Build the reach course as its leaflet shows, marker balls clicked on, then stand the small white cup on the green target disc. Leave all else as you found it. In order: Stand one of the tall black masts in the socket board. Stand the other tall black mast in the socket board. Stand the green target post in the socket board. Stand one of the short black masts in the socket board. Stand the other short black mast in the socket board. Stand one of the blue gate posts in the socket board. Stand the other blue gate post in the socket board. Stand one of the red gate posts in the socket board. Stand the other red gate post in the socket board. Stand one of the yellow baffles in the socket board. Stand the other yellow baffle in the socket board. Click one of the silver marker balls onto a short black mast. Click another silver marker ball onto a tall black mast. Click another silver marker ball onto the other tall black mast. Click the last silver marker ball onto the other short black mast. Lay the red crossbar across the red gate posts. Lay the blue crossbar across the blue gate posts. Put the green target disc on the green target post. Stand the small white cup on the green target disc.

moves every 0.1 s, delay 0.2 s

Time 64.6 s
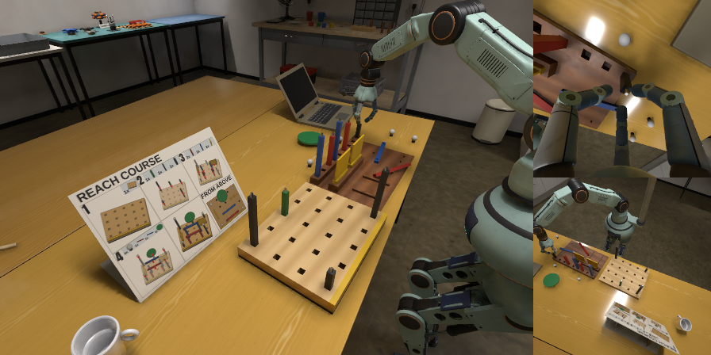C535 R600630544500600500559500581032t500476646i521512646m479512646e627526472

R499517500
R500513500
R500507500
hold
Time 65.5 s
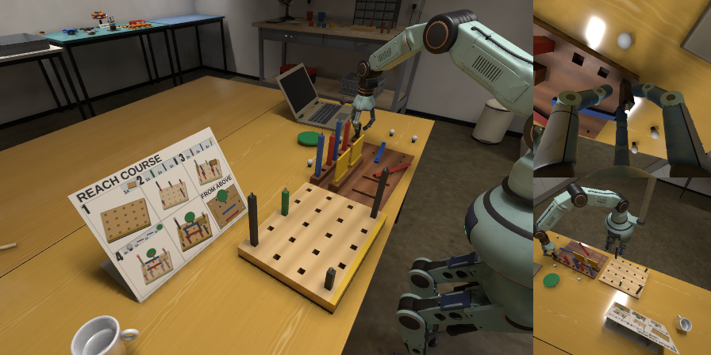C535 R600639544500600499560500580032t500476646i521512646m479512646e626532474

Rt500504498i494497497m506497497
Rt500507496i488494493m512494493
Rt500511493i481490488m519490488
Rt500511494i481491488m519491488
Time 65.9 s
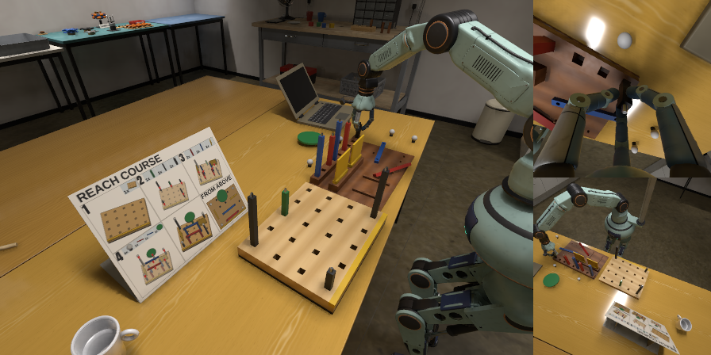C535 R600639544500600499560500580012t500488645i514506646m486506646e626532474

Rt500509495
R500494500
R500485500
R500473499i481493489m519493489
R500461499
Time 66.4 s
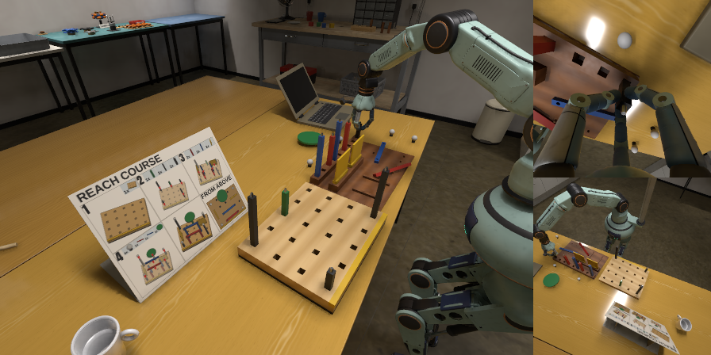C535 R600638544500600499560500580010t500490644i513505645m487505645e627532474

R499455496
R497452491
R495453484
R492457477
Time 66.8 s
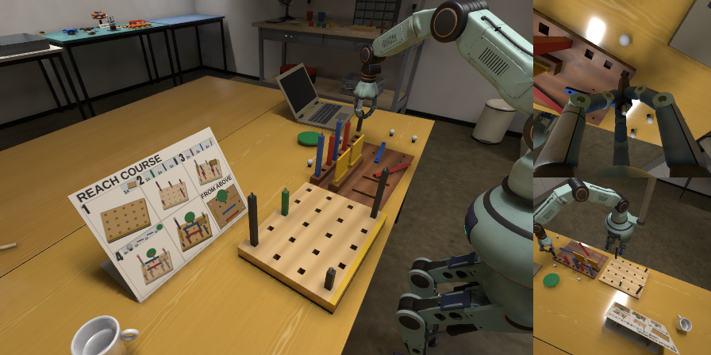C535 R600620543500600500560500580009t500490644i513505645m487505645e628519468

R490464468
R487474461
R485483455
R485492453500500499500
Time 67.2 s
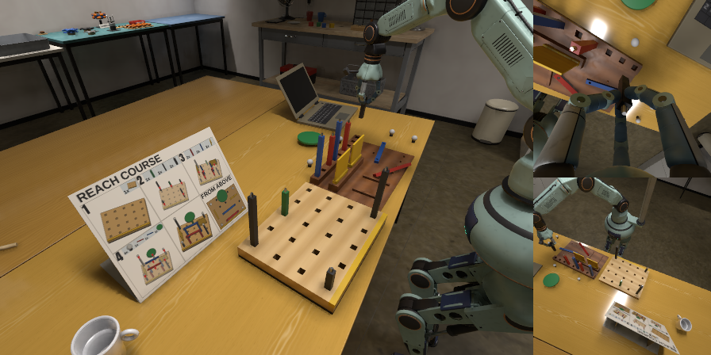C535 R596603531500600500560500580009t500490644i513505645m487505645e628504456

R484498453
R482501453i481494489m519494489
R480502453
R478503454
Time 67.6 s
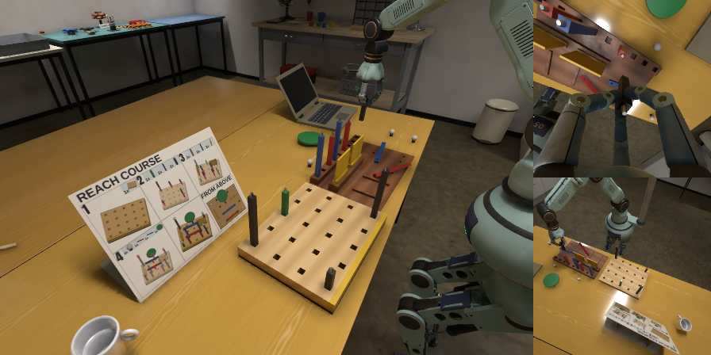C535 R591600513501600501560499580009t500490644i513505645m487505645e628496445

R475503456
R473503457
R471503459
R469503460
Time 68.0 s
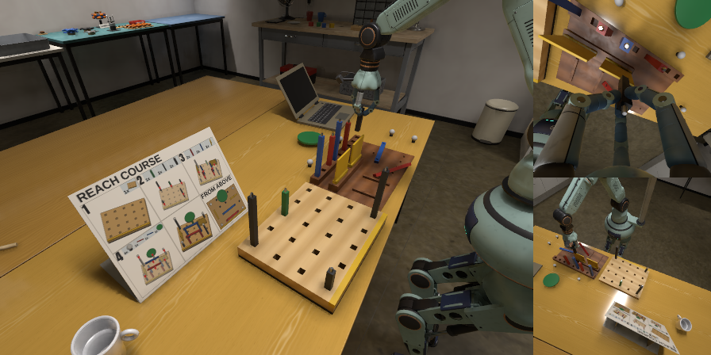C535 R580601490501600501560499580009t500490644i513505645m487505645e625490433

R466503462
R464502464i480494489m520495489
R462503465
R462504467500500500500
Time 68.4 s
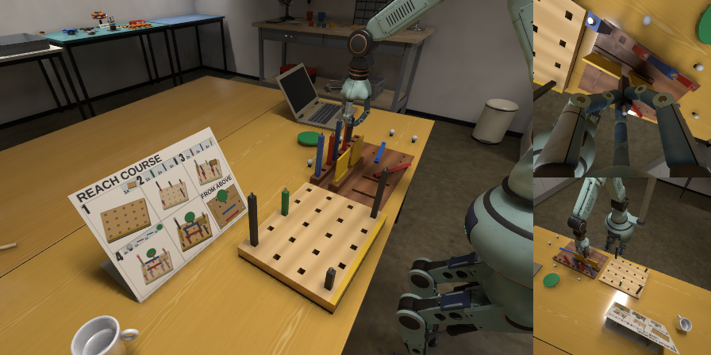C535 R566602473502600501560498580009t500490643i513505645m487505645e620490427

R462507469
R462512469
R464520471
R468527474
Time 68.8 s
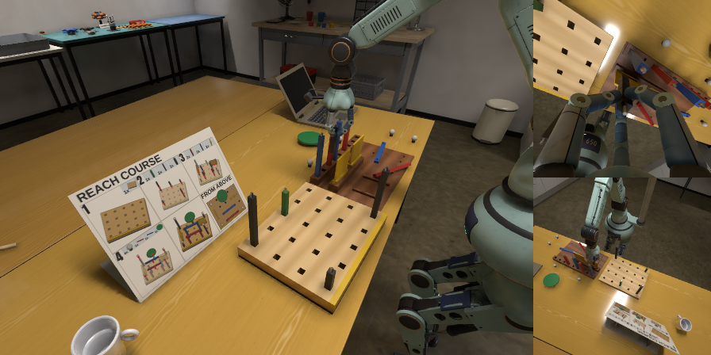C535 R551604460502600501560498580009t500490643i513505645m487505645e614493424

R474535480
R483540487
R491538493
R496530497
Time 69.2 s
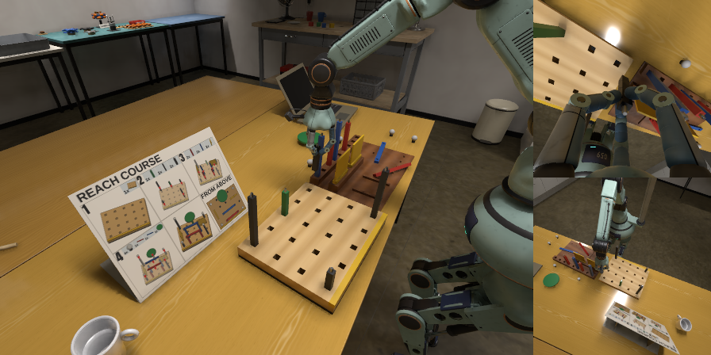C535 R536618448502600501560498580009t500490643i513505645m487505645e599504423

R499519499
R500508500t500507496i479495488
hold
hold
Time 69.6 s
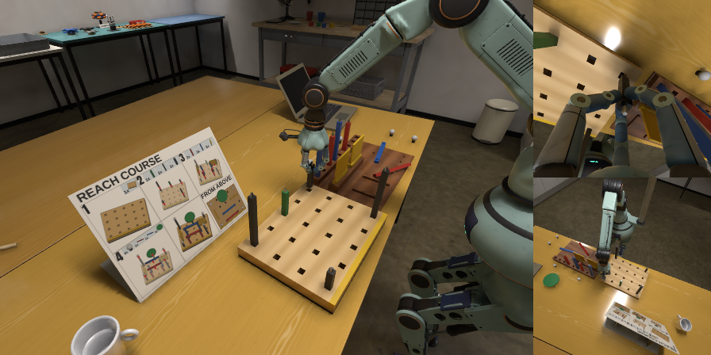C535 R535629446502600501560498580009t500490643i513505645m487505645e596509424

hold
Rm521495488
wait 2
R500501500
R499503499499499500500
R499504499
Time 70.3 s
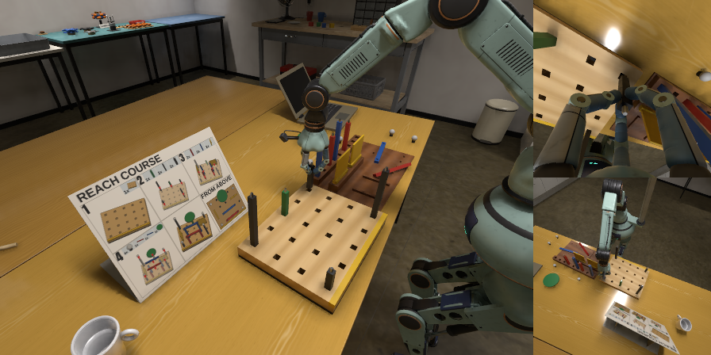C535 R535630446502600501560498580009t500490643i513506645m487505645e595509424

R500505499
R500505500t500506497
R500505500
R500505500
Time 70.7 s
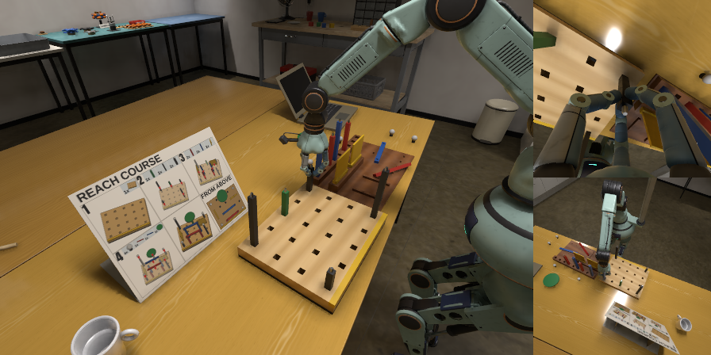C535 R534631446502600500559499581009t500490643i513506645m487505645e595510424

R500506500
R500506500
R500505500
R500505500
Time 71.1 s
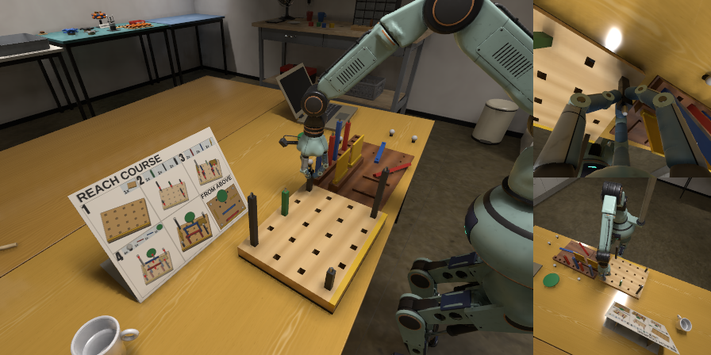C535 R534634446502600500559499581009t500490643i513506645m487505645e594511425

R500505500
R500505500
R500505500i478495488
R500505500
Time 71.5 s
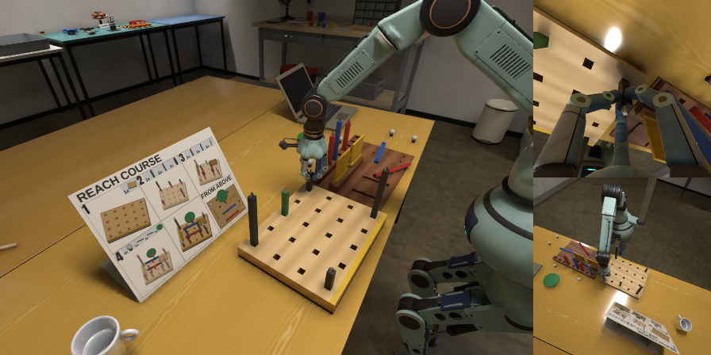C535 R534636446502600500559499581009t500490643i513506645m487505645e593513425

R500505500i479495488m521496488
R500505500
R500505500
R500504500m522495488
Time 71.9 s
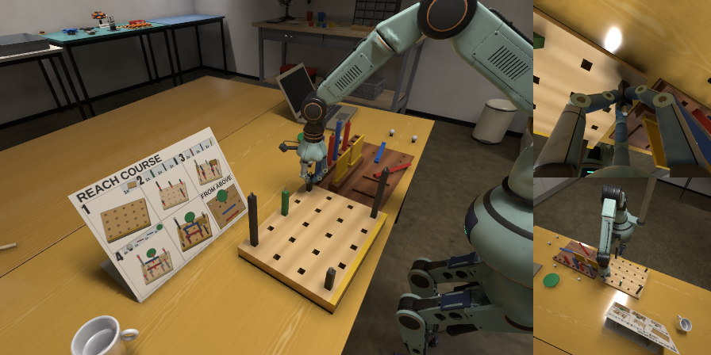C535 R534638446502600500559499581009t500490643i513506645m487506645e592514425

Rt500505497m521496488
hold
hold
R500500500m521496489
Rt500505498
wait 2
Rt500503499i487496494m513496494
Rt500500499i498499499m502499499
Rt500498500i501501500m499501500
Rt500496500i503502500m497502500
Rt500492501i506504500m494504500
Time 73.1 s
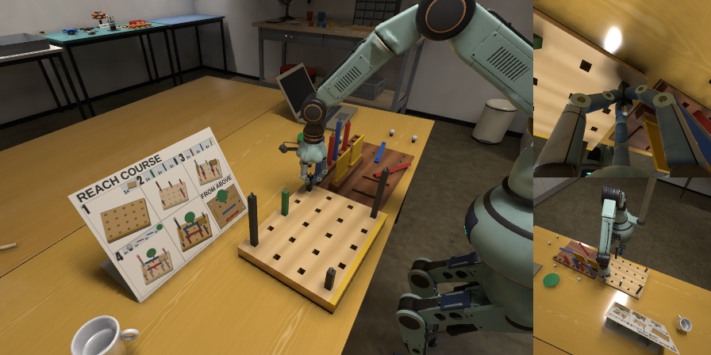C535 R534639446502600500559499581011t500490644i514506646m486506645e592515426

Rt500490502i507506501m493506501
Rt500491502i505505501m495505501
hold
R500497500t500497501
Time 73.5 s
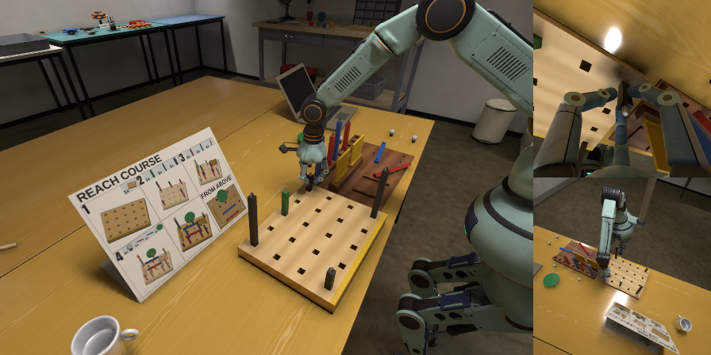C535 R534639446502600500559499581024t500482645i519509646m481509646e592515426

R500488500
R500476500
R501464501
R503455504
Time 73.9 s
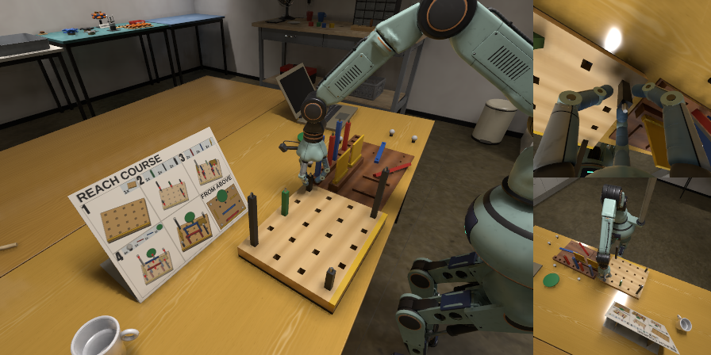C535 R534637446502600500559499581032t500476646i521512646m479512646e593513425

R506452511t500499500
R509454519500500500500
R513460528
R516466534500500500500
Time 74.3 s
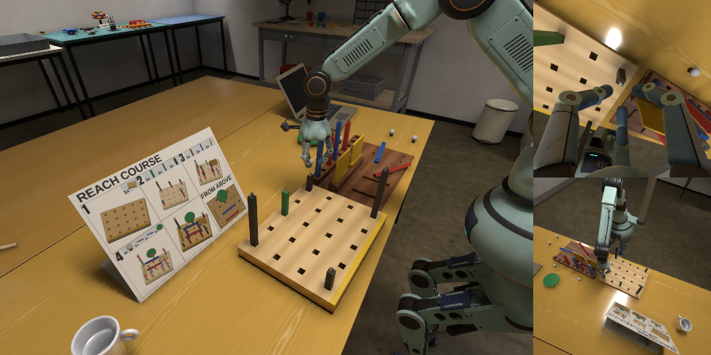C535 R536616449501600500559499581033t500476646i521512646m479512646e603501424

R517473537
R515482534
R510499521500500500500
R505509510
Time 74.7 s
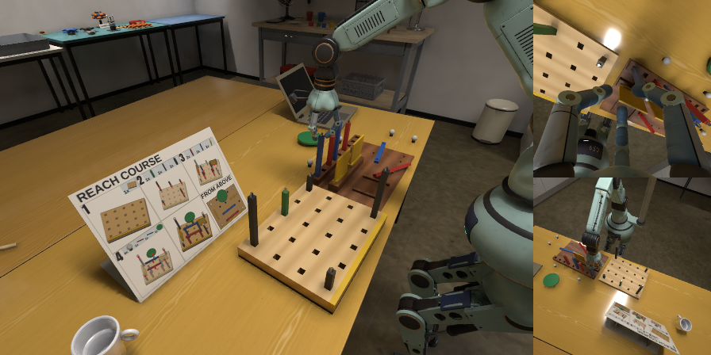C535 R542603463500600500559500581033t500475646i521512646m479512646e609497427

R501508503
hold
R500500500
hold
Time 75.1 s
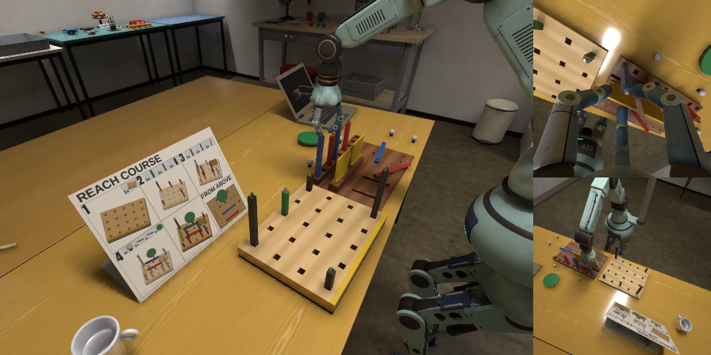C535 R545604469500600500559500581033t500475646i521512646m479512646e609498429

hold
R500510501500501500500
R500520502500501499500
R500527501
R499530500
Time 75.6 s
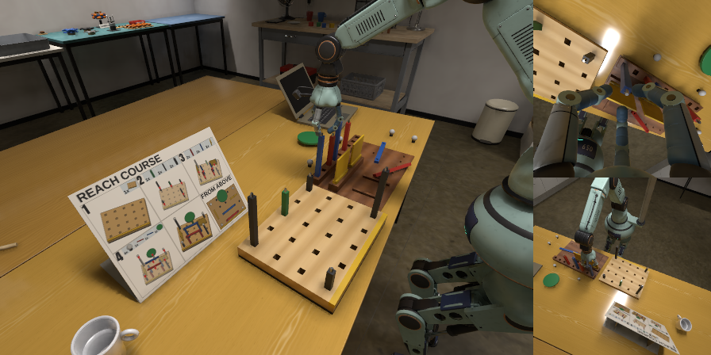C535 R545605469500600500559500580033t500475646i521512646m479512646e609499430

R500531500
R501531500
R500526500
R500520500
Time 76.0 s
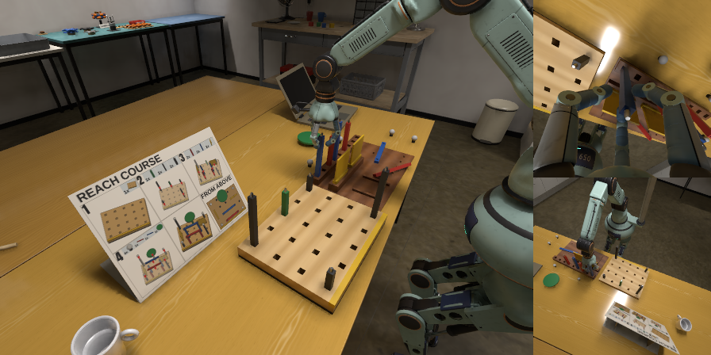C535 R545618469502600500560499580033t500475646i521512646m479512646e604504432

R500512500
hold
hold
hold
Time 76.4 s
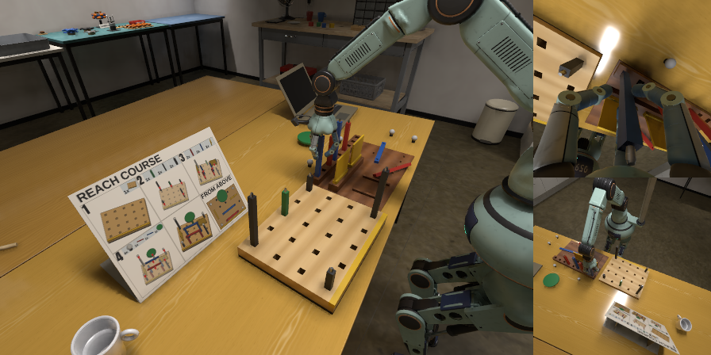C535 R545627469501600500560499580033t500475646i521512646m479512646e601509434

Rt500511500i490494500m509495500
hold
Rt500511500i490494500m510494500
Rt500503499i495497498m505497498
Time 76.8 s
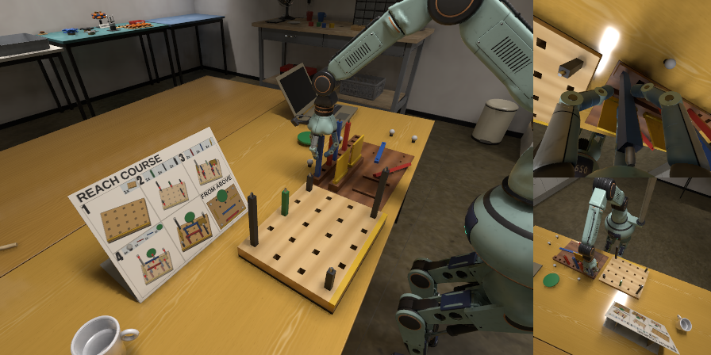C535 R545627469501600500560499580024t500481647i517510647m482510647e601509434

Rt500506496i489495493m511494493
Rt500510493i482491488m517491489
Rt500511493i481491487m519491488
Rt500509495i482492489m518493489
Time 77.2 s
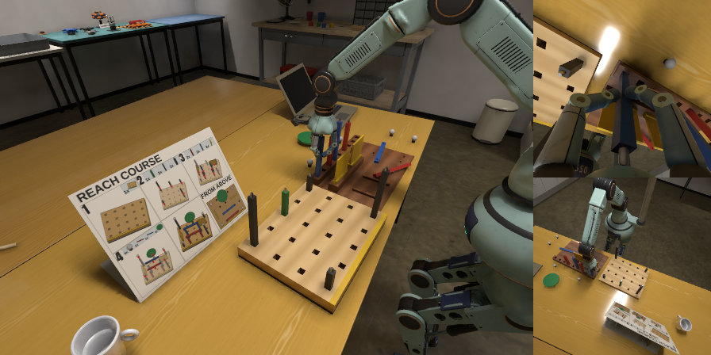C535 R545627469501600500560499580010t500489644i513505646m486505645e601509434

R500494500i482493489
R500484500
R500471498
R500459496
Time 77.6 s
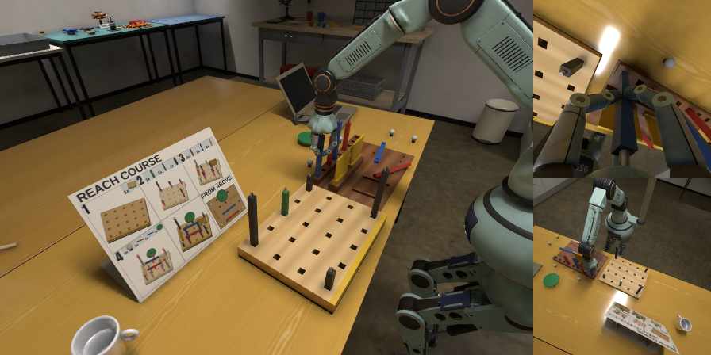C535 R545625469501600500560499580009t500490644i513504645m487505645e602508434

R498455488
R496458475
R494468462
R492480453
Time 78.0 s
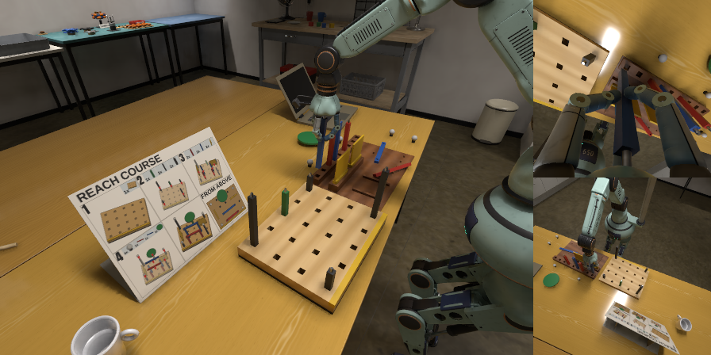C535 R544606463501600500560499580009t500490644i513504645m487505645e609498427

R491489449
R492497448
R492502447
R491505448i481494490m519494490
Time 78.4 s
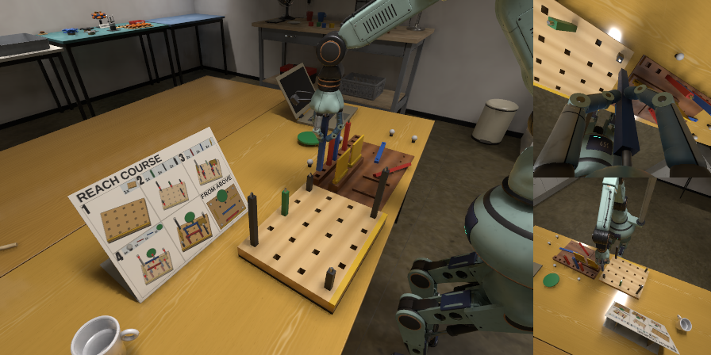C535 R541600441501600501560499580009t500490644i513504645m487505645e611492417

R491508448
R491510449
R492511448
R492511449
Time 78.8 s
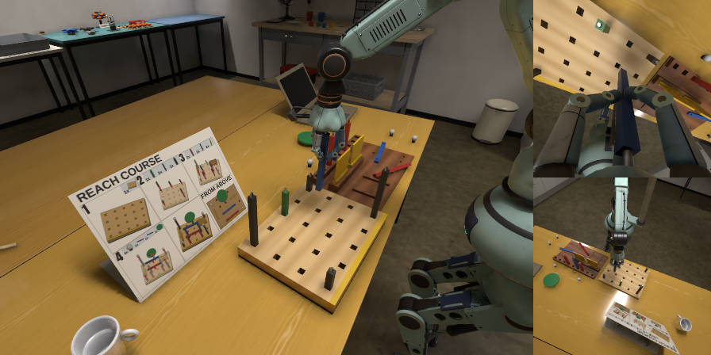C535 R538603421501600501560498580009t500490643i513504645m487505645e609492411

R491511449
R491512449
R492513449i480495489m519494489
R493515451
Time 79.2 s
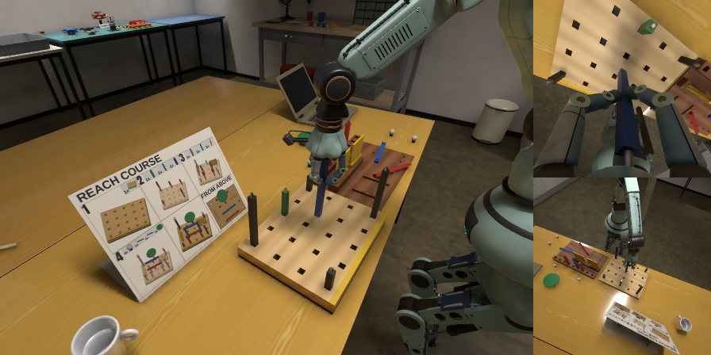C535 R534608398502600501560498580009t500490643i513505645m487505645e605494403

R494516462
R496518478t500507496
R498515491500500500500
R499507497
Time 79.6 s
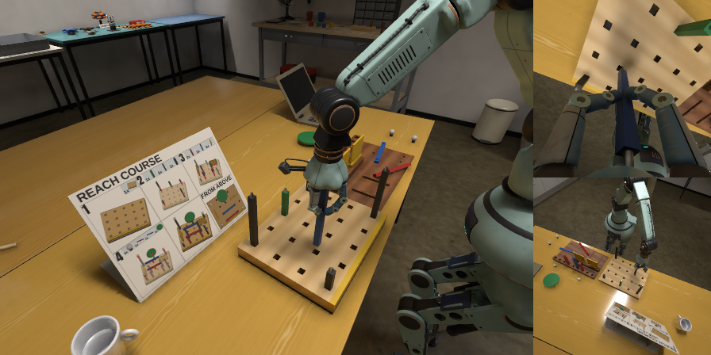C535 R531616379502600501560498580009t500490643i513505645m487505645e598500394

hold
hold
hold
hold
Rm520494489
